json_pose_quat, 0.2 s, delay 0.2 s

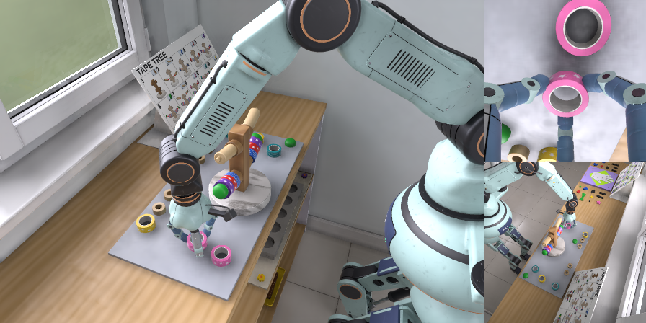R 460 225 37, -2 -6 -100, 39 92 -6, 38, tips 0 -26 145, 24 14 145, -23 14 145. Base. Camera 147 674 708, 31 -71 -63, -92 -40 -1
{"arm": {"position": [0.460, 0.225, 0.037], "rotation": [0.002, -0.197, -0.980, 0.033], "gripper": 0.038, "thumb": [0.000, -0.026, 0.145], "index": [0.024, 0.014, 0.145], "middle": [-0.023, 0.014, 0.145]}, "base": [0.000, 0.000, 0.000]}

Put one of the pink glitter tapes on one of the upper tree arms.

{"arm": {"position": [0.458, 0.227, 0.069], "rotation": [0.008, -0.159, -0.977, 0.143], "gripper": 0.023, "thumb": [0.000, 0.003, 0.129], "index": [-0.013, -0.007, 0.119], "middle": [0.013, -0.008, 0.119]}}
